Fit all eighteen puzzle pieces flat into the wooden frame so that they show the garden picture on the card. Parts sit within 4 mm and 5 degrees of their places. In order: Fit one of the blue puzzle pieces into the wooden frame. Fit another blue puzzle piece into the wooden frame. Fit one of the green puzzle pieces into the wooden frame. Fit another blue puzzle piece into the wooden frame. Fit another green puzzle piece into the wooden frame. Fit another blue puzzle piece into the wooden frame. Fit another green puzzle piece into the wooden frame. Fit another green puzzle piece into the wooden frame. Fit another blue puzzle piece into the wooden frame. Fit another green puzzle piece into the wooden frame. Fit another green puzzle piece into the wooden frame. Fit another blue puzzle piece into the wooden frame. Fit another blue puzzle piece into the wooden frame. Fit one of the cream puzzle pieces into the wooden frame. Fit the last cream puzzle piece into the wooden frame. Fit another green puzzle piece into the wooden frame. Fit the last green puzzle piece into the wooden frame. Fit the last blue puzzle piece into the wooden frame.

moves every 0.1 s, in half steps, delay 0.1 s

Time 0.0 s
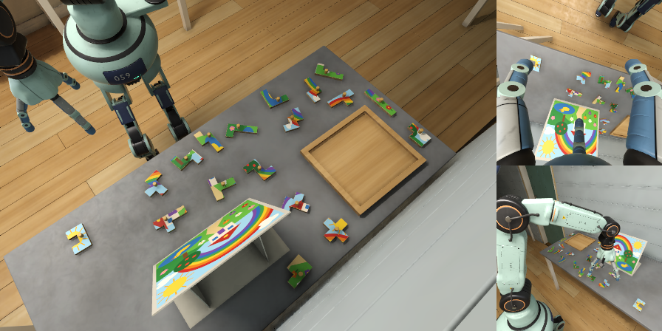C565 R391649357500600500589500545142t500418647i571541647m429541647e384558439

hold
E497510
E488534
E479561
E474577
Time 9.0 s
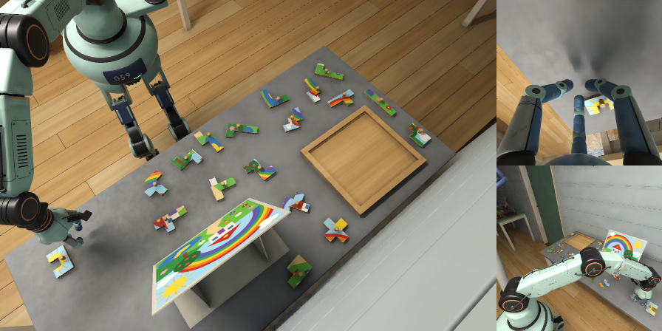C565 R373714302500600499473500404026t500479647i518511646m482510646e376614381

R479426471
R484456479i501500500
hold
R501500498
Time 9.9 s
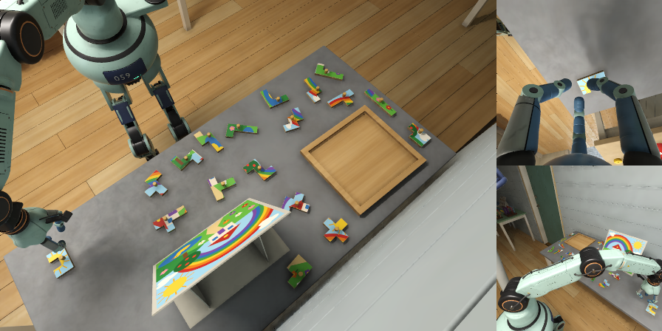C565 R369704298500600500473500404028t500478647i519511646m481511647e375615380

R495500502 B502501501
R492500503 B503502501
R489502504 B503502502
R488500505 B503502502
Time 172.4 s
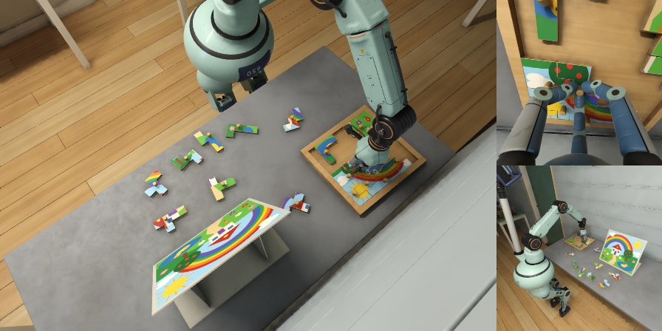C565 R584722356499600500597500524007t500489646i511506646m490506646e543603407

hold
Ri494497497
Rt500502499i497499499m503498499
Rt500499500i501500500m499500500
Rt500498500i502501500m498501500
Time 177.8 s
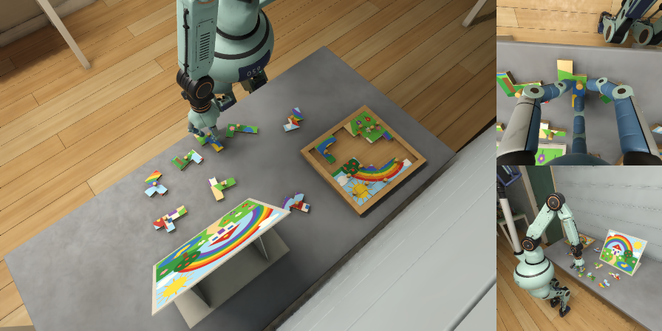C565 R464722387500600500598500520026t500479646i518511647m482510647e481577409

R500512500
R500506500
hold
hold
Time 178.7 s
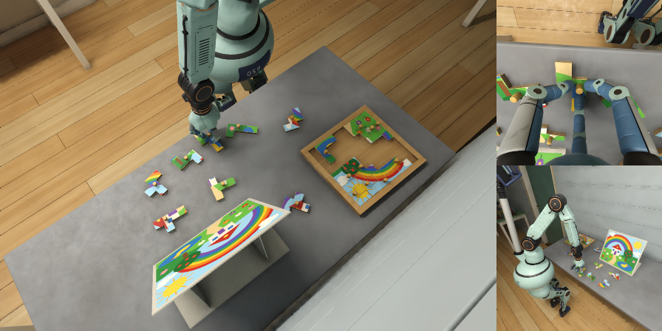C565 R464724387500600500598500520016t500484646i513508647m486508647e480579407

Rt500505500m504497500
Rt500505500i496497500m505498500
Rt500501500i498499499m502500499
Rt500503498i494496497m505497497
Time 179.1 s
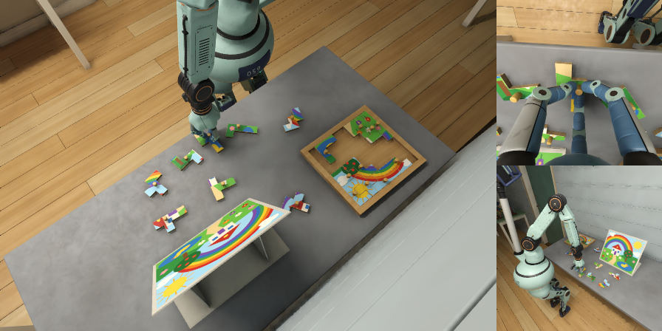C565 R464724387500600500598500520009t500487647i510506647m489507647e480578407

Rt500505497i492495495m507495495
Rt500505497m507496496
hold
hold
R500494500
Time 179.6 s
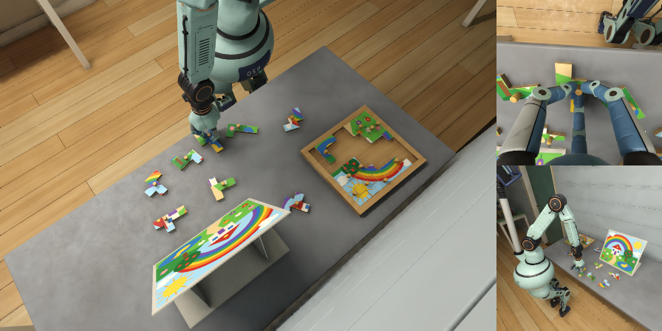C565 R464724387500600500598500520007t500488646i509506647m489506646e480579407

R500488500
R500478500
R500466500500504500500
R506454499500510500500
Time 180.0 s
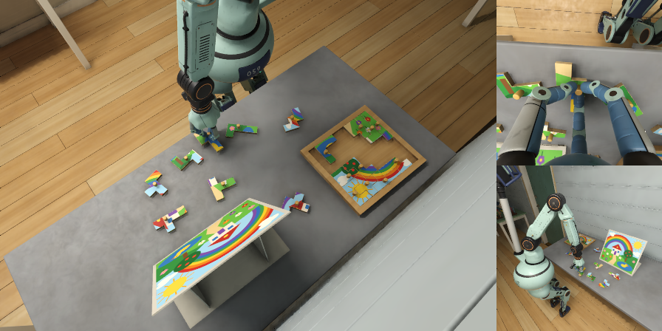C565 R464720387500600500598500520007t500488646i509506647m489506646e482575411

R516448500502518501500
R544458497502526501500
R569476494500532500500
R586490495500536500500
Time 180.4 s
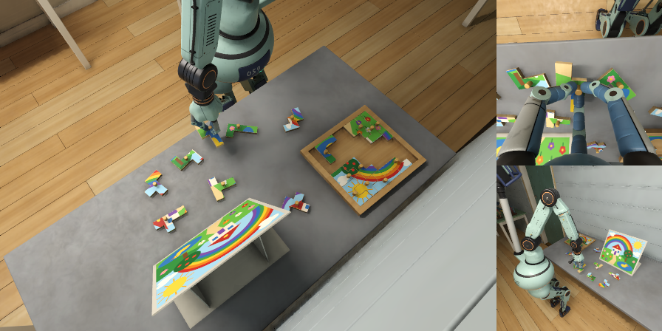C565 R470711386500600500600501504007t500488646i509506647m489506646e489569419

R595496497501536498500
R598496496500536497500
R601496496500536497500
R601498496501536498500
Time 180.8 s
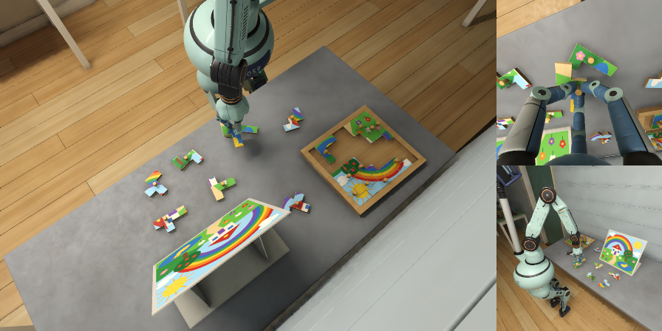C565 R491710385499600500597500477007t500488646i509506647m489506646e500568421

R602500494501536498500
R600500490498536499500
R598500489498536499500
R596500492500536497500
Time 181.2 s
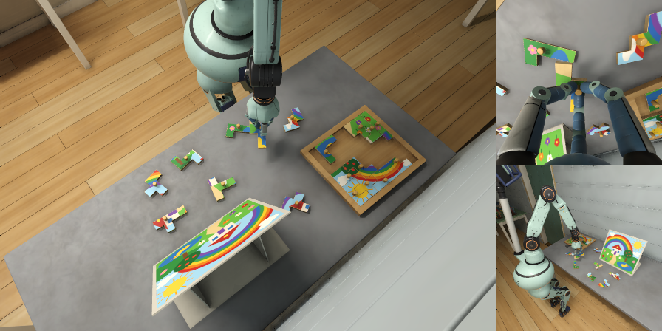C565 R513710384499600500588501452007t500488646i509506647m489506646e510569422

R595500497500536497500
R598498496501536498500
R598498496501536498500
R599500495500536497500
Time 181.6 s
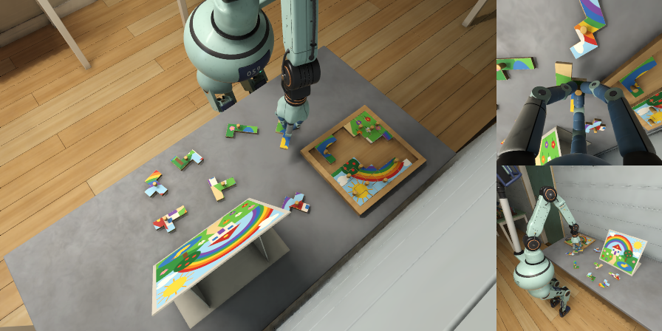C565 R534709383499600500572501430007t500488646i509506647m489506646e519571423

R603502493500538497500
R602502494501536498500
R598500496501534498500
R593500495498536499500
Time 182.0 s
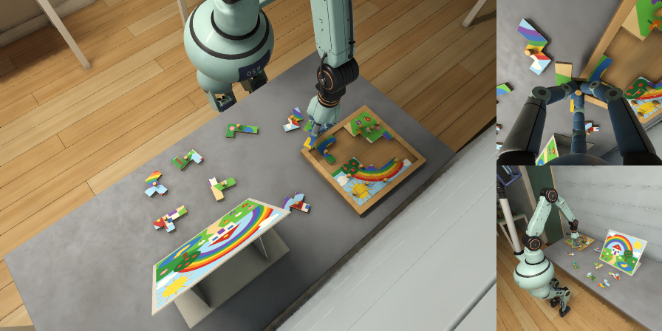C565 R556709382499600500550501413007t500488646i509505647m489506646e529576422

R583504495498536499500
R568516495500532497500
R548528497500526497500
R525534497501518498500i494496497m506496497
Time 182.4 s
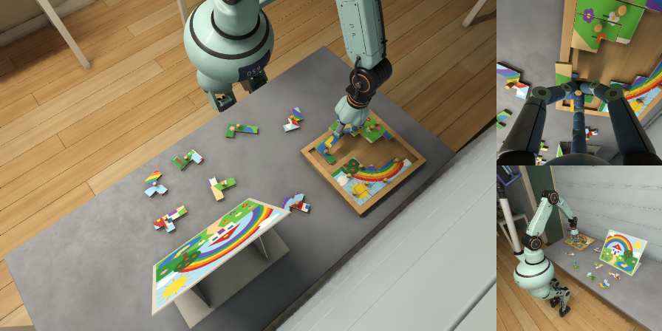C565 R573712381499600500527500404007t500488646i509505647m489506646e537582421

R507536498500510500500
R498526499498504499500
R499516502
hold
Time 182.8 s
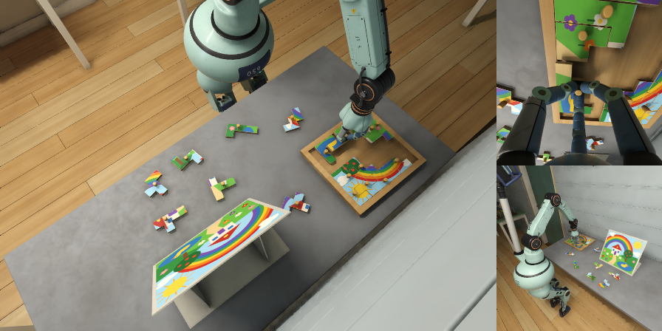C565 R575718381500600500520500402007t500488646i509505647m489505646e539586418

R499502502
hold
hold
hold
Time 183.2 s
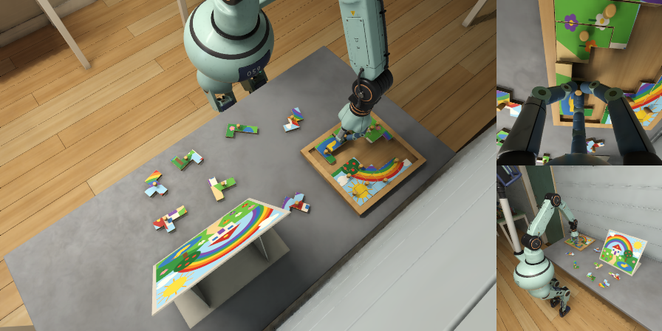C565 R575719381500600500520500402007t500488646i509505647m489505646e539586418

R500500497500498500500
R501502496500496500500
R502504497
hold
R500502500
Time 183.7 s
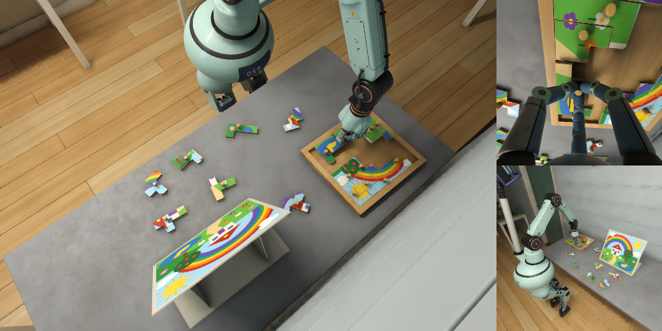C565 R575719380500600500522500402007t500488646i509505647m489505646e539587418

R500502500
R500502500
R500504500
R500508500
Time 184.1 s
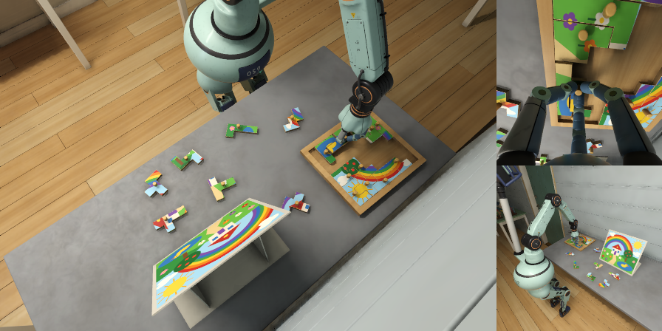C565 R575720380500600500522500402007t500488646i509505647m489505646e540587418

R500508500
hold
R500502500
hold
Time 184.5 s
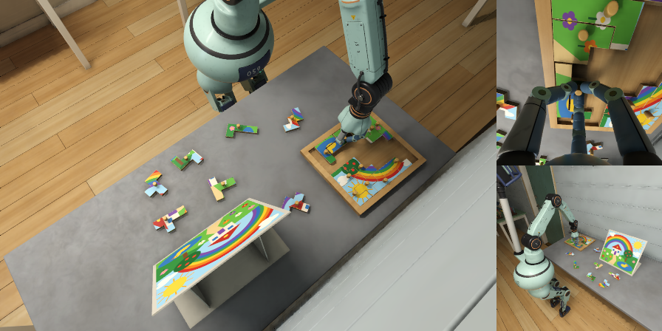C565 R575721380500600500522500402007t500488646i509505647m489505646e540588417

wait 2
R499500502
R498502503
R499504502
R500506500
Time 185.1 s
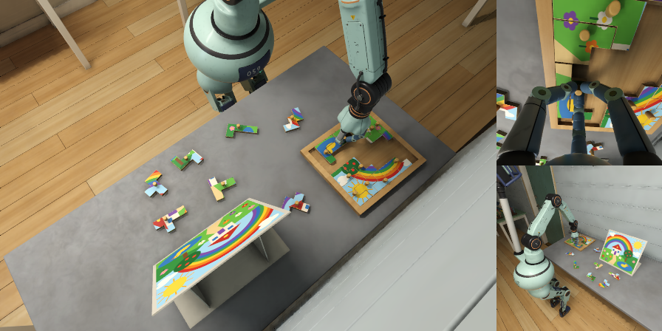C565 R575722381500600500522500402007t500488646i509505647m489505646e540588417

hold
hold
hold
R498500499
R497500500
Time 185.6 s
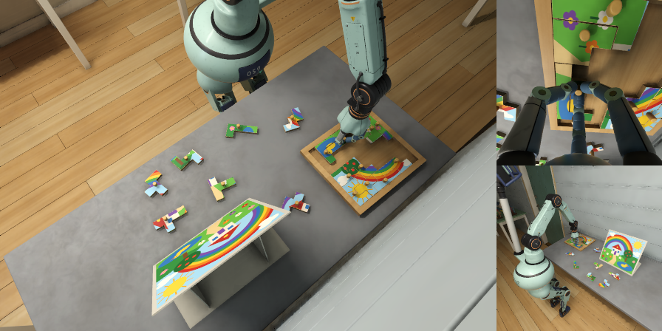C565 R575722381500600500522500402007t500488646i509505647m489505646e540588417

hold
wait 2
Rt500503498i497498498m503498498
Rt500501500i499500500m501500500
Rt500498500i502501500m498501500
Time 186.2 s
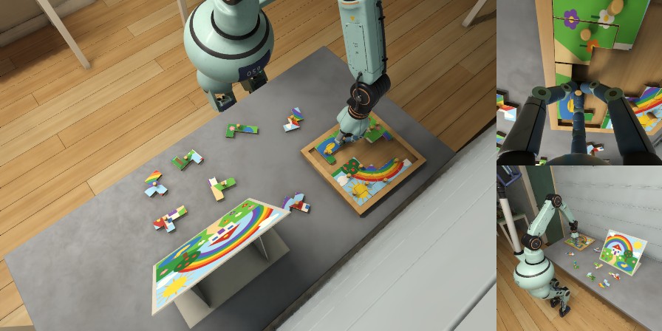C565 R574722381500600500522500402008t500487646i510506647m489506646e540588417

Rt500496500i504502500m496502500
Rt500491500i509505500m493504500
Rt500493500i508504500m494504500
Rt500496500i505503500
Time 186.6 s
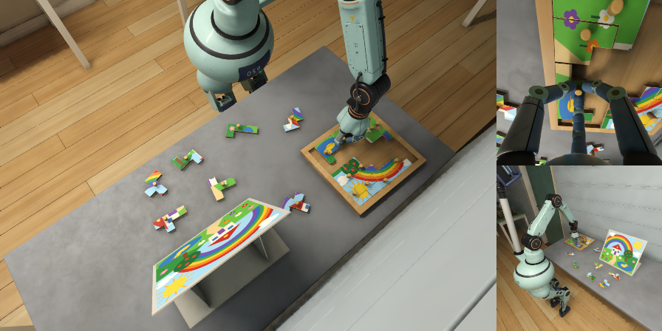C565 R574722381500600500522500402020t500481647i515509647m484508647e540588417

Rm499501500
hold
hold
R500494500
R500486500
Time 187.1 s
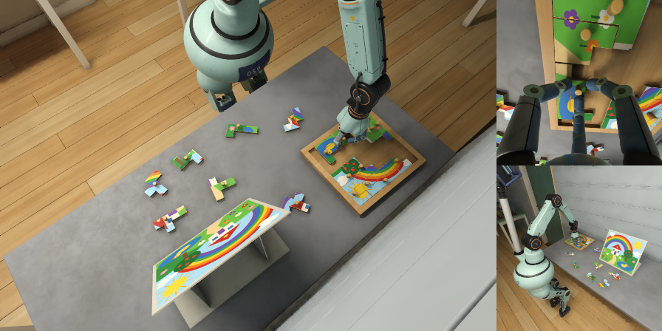C565 R574722381500600500522500402026t500479647i518511647m482510647e540588417

R499474502500502500500
R495462503500506500500
R481456511500516500500
R464460520502528501500
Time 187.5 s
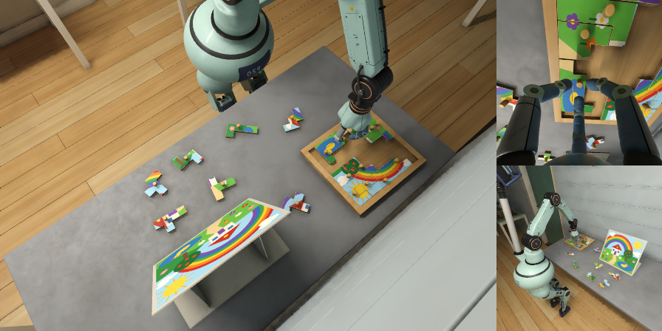C565 R573714382500600500516500401026t500479646i518511647m482510647e536582420

R449474528502534501500
R443490533500534500500
R437498537500536500500
R436500536502536501500
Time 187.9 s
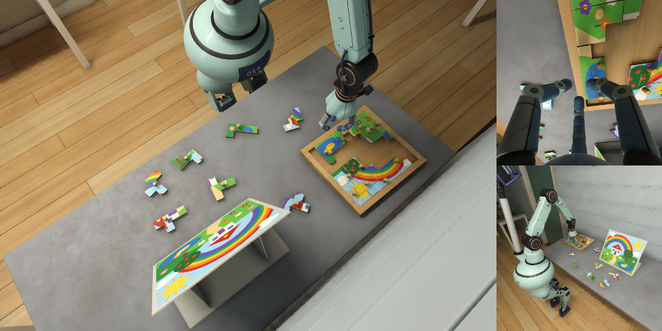C565 R560711389500600500489500401026t500479646i518511647m482510647e530575425

R437500534502536501500
R437500534499536502500
R437500537499534502500
R438500540502534501500
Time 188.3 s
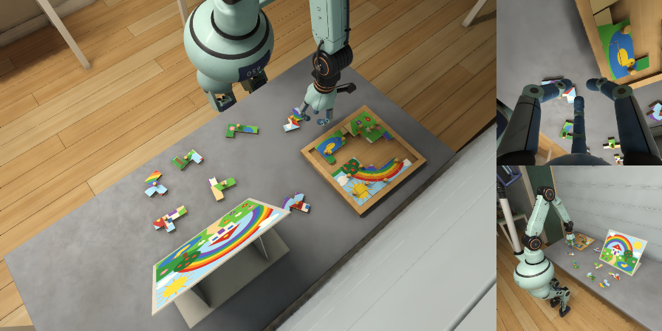C565 R546711397500600500463500407026t500479646i518511647m482510647e524570428

R440504537502536501500
R444510532500536500500
R461522520500532500500
R478534511502526501500
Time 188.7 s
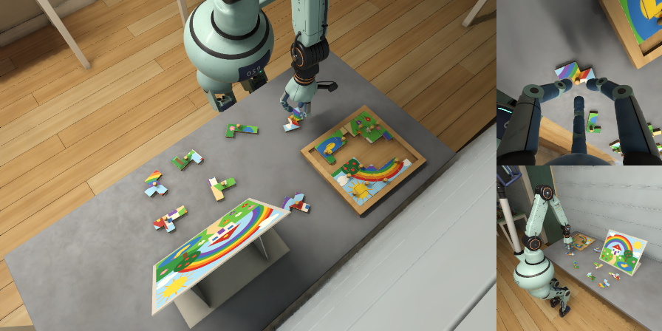C565 R535713403500600500440500420026t500479646i518511647m482510647e520568428

R492530504502514501500
R497518500
R500508500
hold
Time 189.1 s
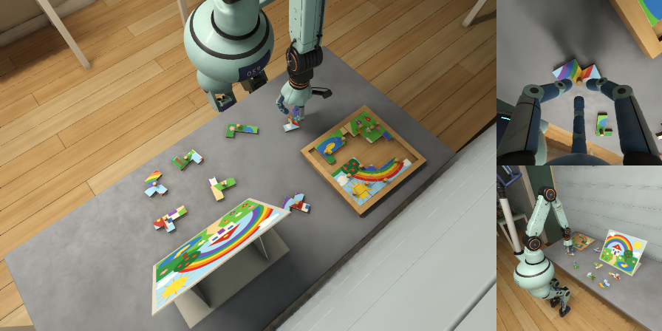C565 R534718404500600501435500424026t500479646i518511647m482510647e522572424

hold
hold
R501508498
R502516497
R502522497497500500500
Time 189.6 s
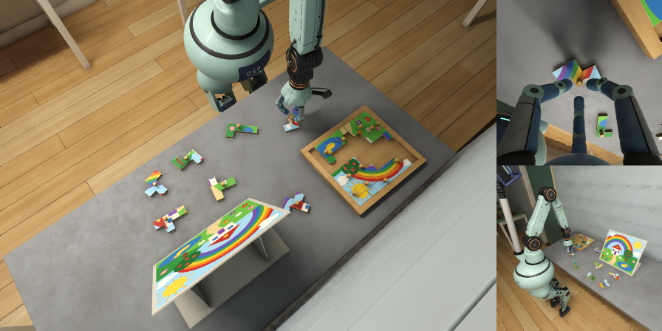C565 R534719404500600501435500424026t500479646i518511647m482510647e523573423

R500524500
R500520503
R502512501
R501506498
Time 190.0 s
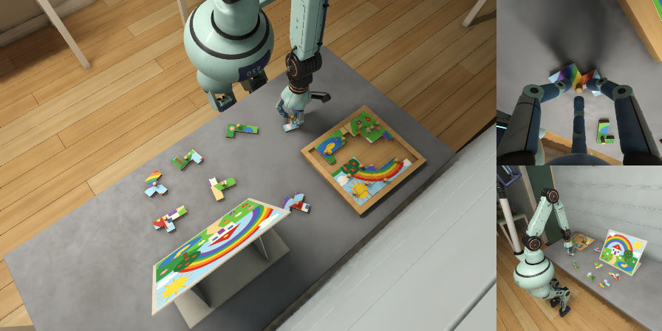C565 R534724404499600500435499424026t500479646i518511647m482510647e525576420

hold
hold
hold
Rt500505500i495497500m504498500
hold
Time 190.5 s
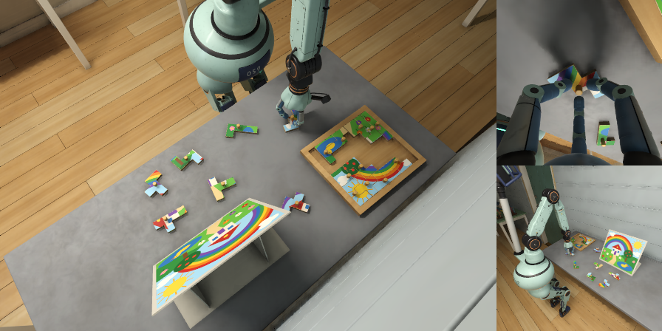C565 R534724403500600499435499424024t500480647i518510647m482510647e525576420

Rt500505500i495497500m505498500
Rt500505500i495497500m505498500
Rt500505500i495497500m505498500
Rt500505500i495497500m505497500
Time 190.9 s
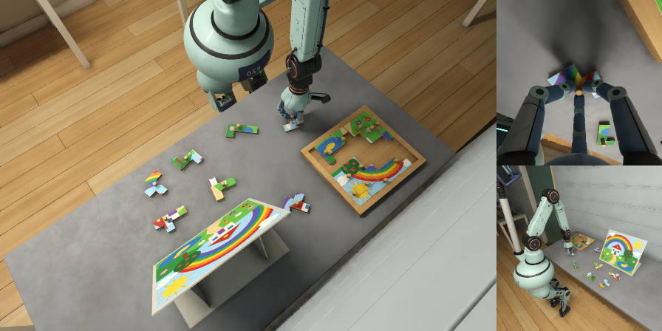C565 R534724403500600499435499424011t500487647i511507647m488507647e525576420

Rt500505500i495497500m505497500
Rt500502499i496498498m503498498
Rt500505497i492495495m507495495
Rt500505496i492495494
hold
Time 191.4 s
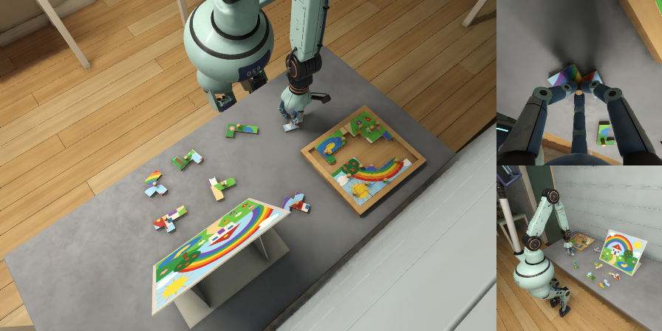C565 R534724403500600499435499424007t500488647i509505647m489506647e525576420

Ri493497496
hold
hold
R500498500
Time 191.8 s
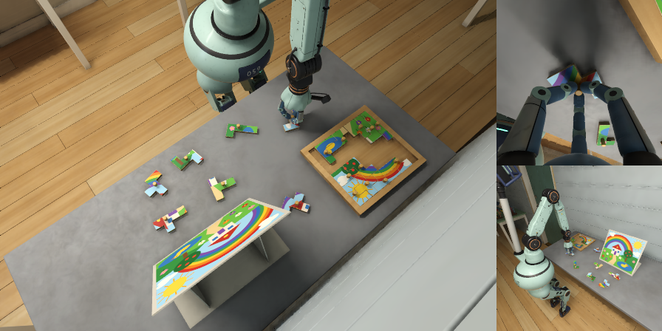C565 R534724403500600499435499424007t500488646i509505647m489506647e526576420

R500494500
R500486500
R500480500
R499472502500496500500
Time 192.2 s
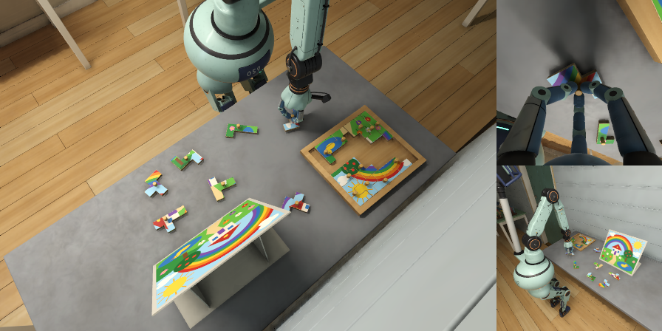C565 R534722403500600499435499424007t500488646i509505647m489506647e524574422

R500464500501490498500
R507458495502480501500
R517460491502472501500
R537468483500468500500t500505498i494496497m508497496
